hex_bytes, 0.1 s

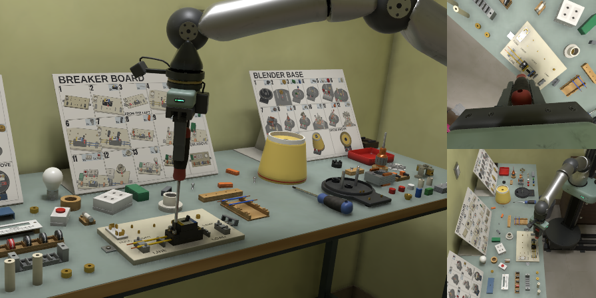R -55 298 1034, 0 100 0, 7 0 100, 32. Camera 500, 2 27 96, 100 -9 0

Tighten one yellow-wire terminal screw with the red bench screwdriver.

8098047F58097F65E0FEE
